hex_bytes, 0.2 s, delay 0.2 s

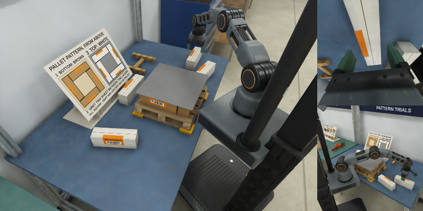R 247 682 1239, -1 100 -3, 92 0 -39, 82. Base. Camera 791, 0 70 71, 100 0 0

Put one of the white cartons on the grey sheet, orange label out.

8088077FD80B81B80A21C800800800
